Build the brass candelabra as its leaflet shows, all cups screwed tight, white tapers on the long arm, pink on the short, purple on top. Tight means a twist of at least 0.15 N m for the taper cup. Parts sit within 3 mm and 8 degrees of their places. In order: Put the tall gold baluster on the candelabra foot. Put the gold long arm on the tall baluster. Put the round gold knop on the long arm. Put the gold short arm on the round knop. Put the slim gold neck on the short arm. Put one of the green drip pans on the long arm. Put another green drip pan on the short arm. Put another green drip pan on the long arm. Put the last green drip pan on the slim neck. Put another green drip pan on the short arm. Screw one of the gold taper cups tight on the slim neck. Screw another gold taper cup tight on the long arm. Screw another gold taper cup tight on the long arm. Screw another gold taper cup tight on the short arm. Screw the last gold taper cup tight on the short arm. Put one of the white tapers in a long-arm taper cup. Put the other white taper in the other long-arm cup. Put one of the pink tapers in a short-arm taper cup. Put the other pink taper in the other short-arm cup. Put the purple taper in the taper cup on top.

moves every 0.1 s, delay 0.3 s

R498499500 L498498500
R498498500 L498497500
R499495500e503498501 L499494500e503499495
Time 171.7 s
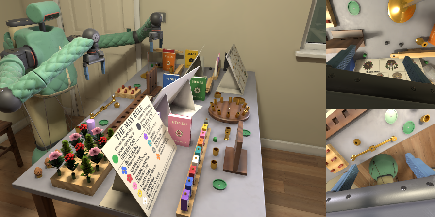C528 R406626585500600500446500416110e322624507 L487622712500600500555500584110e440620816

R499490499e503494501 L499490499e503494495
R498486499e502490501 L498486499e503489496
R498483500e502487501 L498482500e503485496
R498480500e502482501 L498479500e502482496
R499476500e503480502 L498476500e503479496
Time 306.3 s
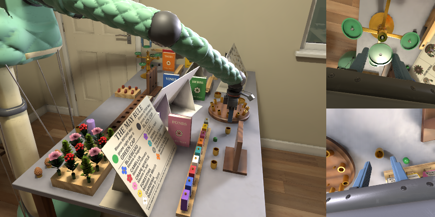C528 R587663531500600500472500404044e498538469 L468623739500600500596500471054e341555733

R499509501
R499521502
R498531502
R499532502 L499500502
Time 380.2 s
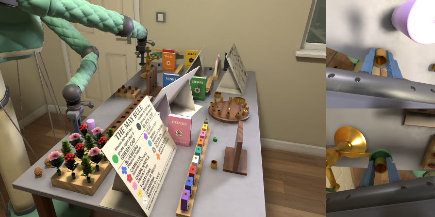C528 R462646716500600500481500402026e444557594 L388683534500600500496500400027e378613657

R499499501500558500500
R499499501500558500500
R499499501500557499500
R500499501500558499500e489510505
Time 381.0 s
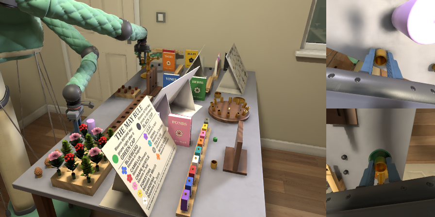C528 R462647715500600500404500528026e442563593 L388683534500600500496500400027e378613657

R499499500500556500500
R499499500500557500500
R499499500500557499500
R500499500500558499500
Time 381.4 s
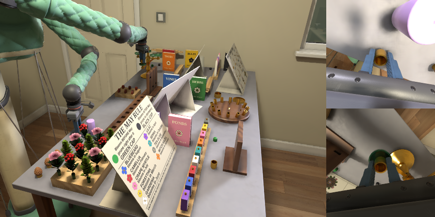C528 R461647715500600500456500590026e440566593 L388683534500600500496500400027e378613657

R500499500500557500500e487510507
R500499500500556500500
R499499500500557500500
R499499500500558500500
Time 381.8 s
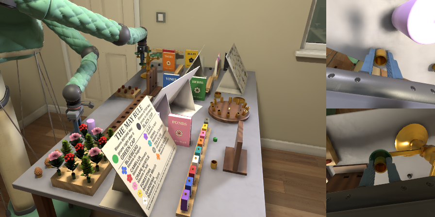C528 R461647715500600500536500593026e438569592 L388683534500600500496500400027e378613657

R499499500500556500500
R499499500500540500500
R499499500500519500500
hold
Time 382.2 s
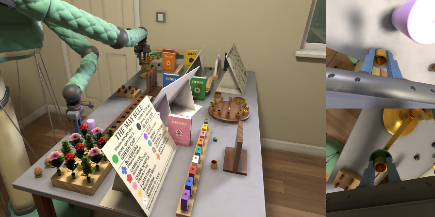C528 R461647715500600500589500546026e436572592 L388683534500600500496500400027e378613657

hold
R499498499500500500500
hold
hold
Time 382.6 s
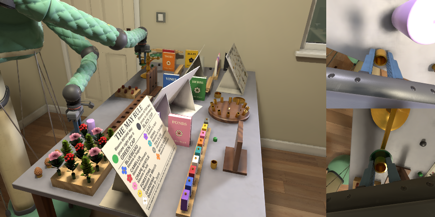C528 R461647715500600500598500521026e435574592 L388683534500600500496500400027e378613657

hold
hold
R499498498500500500500
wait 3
R499498499500476500514e501488508
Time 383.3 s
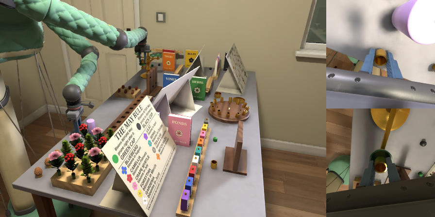C528 R461647715500600500598500520026e435574592 L388683534500600500496500400027e378613657

R499498500500452500509
R499498500500441500500
R499498499500443500500
R499498499500443500500
R500498499500443500500
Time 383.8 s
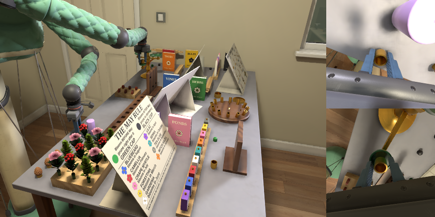C528 R461647715500600499580500560040e438570593 L388683534500600500496500400027e378613657

R500497499501442500500
R499498498501441500500
R499498498500443500500
R499497498500443500500
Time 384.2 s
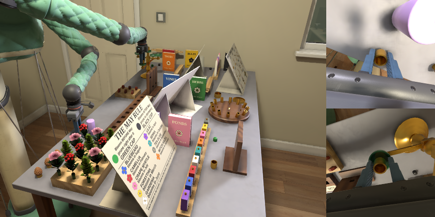C528 R461647715500600499521501598035e439567593 L388683534500600500496500400027e378613657

R499498499500442500500
R500498499500443500500
R500497499500443500500
R499497498500442500500e496497507
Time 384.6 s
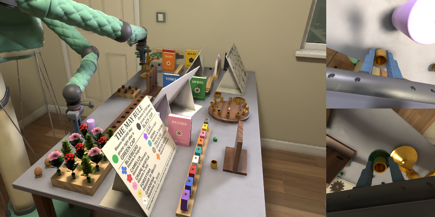C528 R461647715500600500433500574035e442562593 L388683534500600500496500400027e378613657

R499498498500441500500
R499498498500442500500
R499498499500443500500
R499498499500442500500
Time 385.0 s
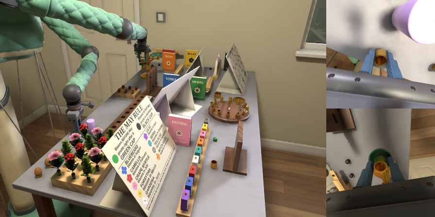C528 R462647715501600500401501512035e443560594 L388683534500600500496500400027e378613657

R499498498500443501500
R500498498500442500500
R499498498500443500500
R499498499500443500500
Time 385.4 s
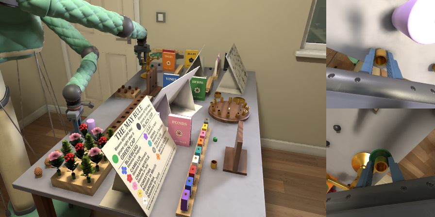C528 R462647716500600500432500426035e444557594 L388683534500600500496500400027e378613657

R499497499500442500500
R499497499500443500500
R499498498500443500500
R499498499500442500500e493503507
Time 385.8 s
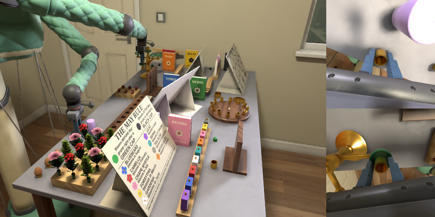C528 R461647716500600500509500400035e445554595 L388683534500600500496500400027e378613657

R499498498500443500500
R498499498500459500500
R499498498500481500500
hold
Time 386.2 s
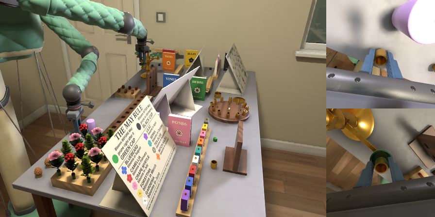C528 R461647716500600500579500439035e445553595 L388683534500600500496500400027e378613657

hold
R500498499500523500482
R500498499500546500500
R499498498500558500500
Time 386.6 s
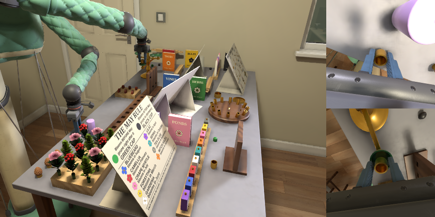C528 R461647716500600500593500462035e445553595 L388683534500600500496500400027e378613657

R498498498500558500500
R498498499500558500500
R498498499500556500500
R498498499500557500500
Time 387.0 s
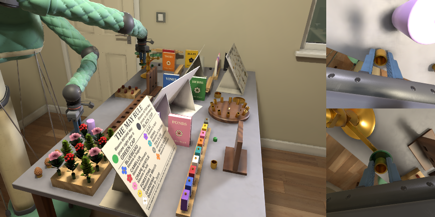C528 R461647716500600500552500415027e445554595 L388683534500600500496500400027e378613657

R498498500500558500500
R498498500500557500500e489511506
R498498500500558500500
R498498501500558500500
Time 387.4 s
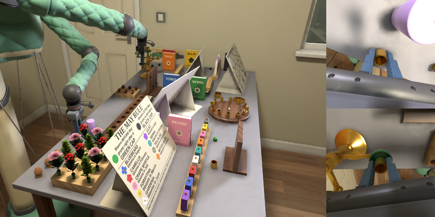C528 R462647716500600500473500404027e445556594 L388683534500600500496500400027e378613657

R499498501500558500500
R499498501501558500500
R499498501501558500500
R499498501501558500500
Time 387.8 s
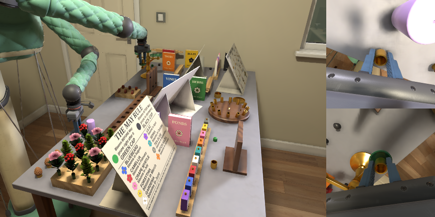C528 R462647715500600500411500455027e443559594 L388683534500600500496500400027e378613657

R500498501501557500500
R500498501500557500500
R500498501500558499500
R501498501501557499500e490511506
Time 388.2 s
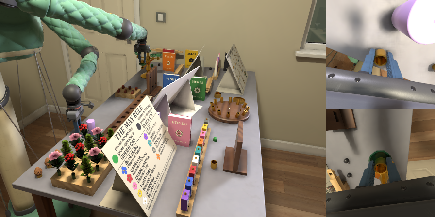C528 R461647715500600500406500535027e442561593 L388683534500600500496500400027e378613657

R501498501501557499500
R500498500500557499500
R500498500500558500500
R500498500500557500500
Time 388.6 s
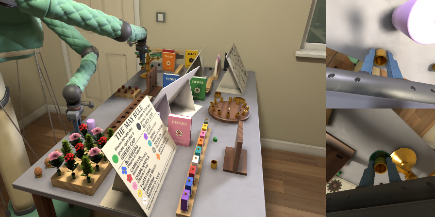C528 R461647715500600499454500589027e441564593 L388683534500600500496500400027e378613657

R500498499500559499500
R500499499500559499500
R500498499500558500500
R499498499500556500500
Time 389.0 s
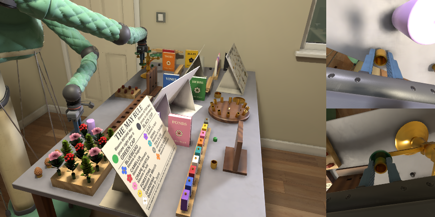C528 R461647715500600500543500590027e439568592 L388683534500600500496500400027e378613657

R499498499500542500500
R499498499500520500500
hold
hold
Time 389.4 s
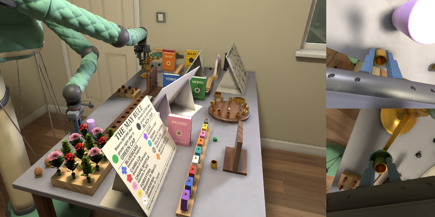C528 R461647715500600500595500530026e437571592 L388683534500600500496500400027e378613657

R499498499500476500514
R499498499500453500508
R500498499500443500500e498493507
R500498498500442500500
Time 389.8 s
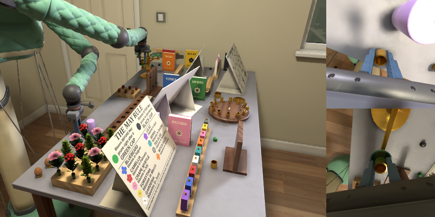C528 R461647715500600499597500525026e437571593 L388683534500600500496500400027e378613657

R499498498500442500500
R499497498500442500500
R499497499500442500500
R499498499500442500500
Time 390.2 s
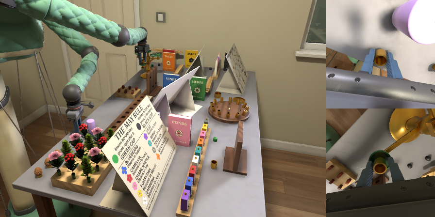C528 R461647715500600499558500582034e438569593 L388683534500600500496500400027e378613657

R499498499500442501500
R500498498500442501500
R499498498500442500500
R499498498501441500500
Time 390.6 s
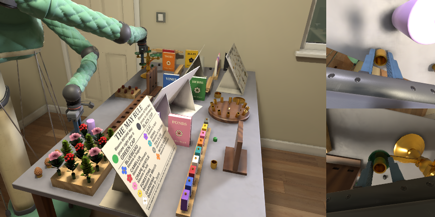C528 R461647715501600500479501598034e441565593 L388683534500600500496500400027e378613657

R499497499501442500500
R500498498500442500500
R499498499500443500500
R499498498500443500500
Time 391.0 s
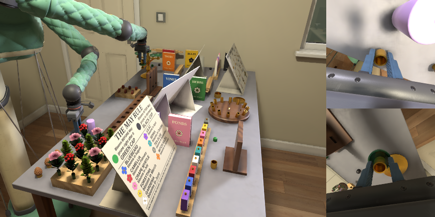C528 R462647715500600500413500550034e442561593 L388683534500600500496500400027e378613657

R499497499500442500500
R500498498500442500500e494499508
R499498499500442500500
R499498498500443500500
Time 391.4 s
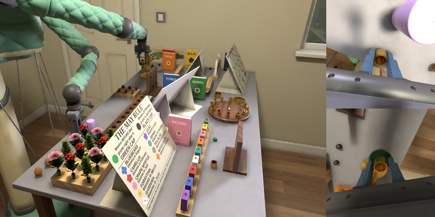C528 R462647716500600500409500460034e444558594 L388683534500600500496500400027e378613657

R499497499500442500500
R500498498500441500500
R499498499500442500500
R499498498500442500500
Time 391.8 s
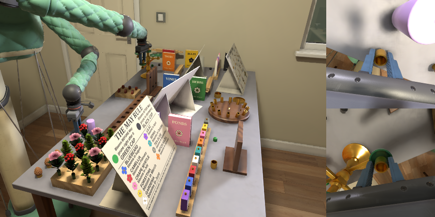C528 R461647716500600500458500409034e444556594 L388683534500600500496500400027e378613657

R499498498500443500500
R499498498500442500500
R499498499500443500500
R499498499500458500500
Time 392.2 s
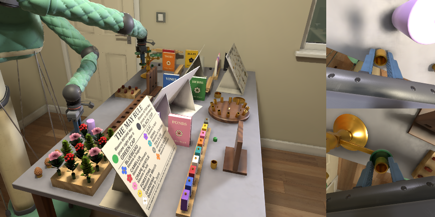C528 R461647716500600500550500413034e445553595 L388683534500600500496500400027e378613657

R499497499500481500500
hold
R499498498500500500500
hold
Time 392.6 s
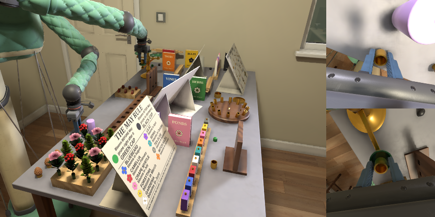C528 R461647716500600500593500463034e445552595 L388683534500600500496500400027e378613657

R500498498500501500482
R500498499500517500500
R499498499500539500500e491510506
R499498499500553500500
R499498498500557500500
